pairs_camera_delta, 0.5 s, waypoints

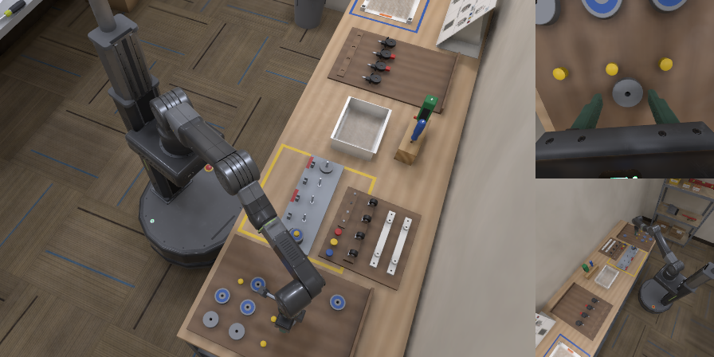R 62 428 1327, 0 50 87, 40 -79 46, 67. Base. Camera 2189, 0 -50 -86

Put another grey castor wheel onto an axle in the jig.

position x=+4 y=+9 z=+24 rotation rx=-0.3 ry=+0.1 rz=+0.0 | base forward=+0 left=+0 turn_left=+0.0
